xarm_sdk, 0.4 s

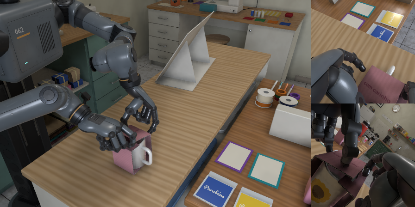R 562 -229 91, 34 -2 -94, 94 -2 34, 28, tips 17 16 108, 27 77 109, 6 44 75, -13 40 67. L 577 -140 108, -12 -53 -84, -64 -60 47, 43, tips 16 -6 120, 27 -87 121, 6 -44 75, -13 -40 67. Camera 855 -725 616, -29 79 -54, 94 35 0
right.set_servo_cartesian([561.6, -229.3, 90.9, 160.0, 0.6, 88.6])
right.set_gripper_position(249)
right.move_thumb(17.4, 15.9, 107.9)
right.move_index(26.7, 76.9, 108.8)
right.move_middle(5.6, 43.9, 75.0)
right.move_ring(-13.1, 40.3, 66.9)
left.set_servo_cartesian([577.1, -139.8, 107.8, 150.7, -15.5, -38.3])
left.set_gripper_position(381)
left.move_thumb(16.3, -6.0, 119.8)
left.move_index(27.4, -87.3, 121.4)
left.move_middle(5.6, -43.7, 74.6)
left.move_ring(-13.1, -40.4, 66.7)

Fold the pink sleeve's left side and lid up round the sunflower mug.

right.set_servo_cartesian([561.4, -231.7, 89.6, 160.3, 0.6, 88.8])
right.set_gripper_position(248)
right.move_thumb(17.3, 15.9, 107.9)
right.move_index(26.7, 77.0, 109.9)
right.move_middle(5.6, 43.9, 75.7)
right.move_ring(-13.1, 41.0, 66.8)
left.set_servo_cartesian([577.8, -140.8, 105.3, 150.7, -15.5, -38.3])
left.set_gripper_position(389)
left.move_thumb(17.3, -5.0, 119.7)
left.move_index(27.1, -87.3, 121.4)
left.move_middle(5.6, -43.7, 74.2)
left.move_ring(-13.1, -40.4, 66.8)
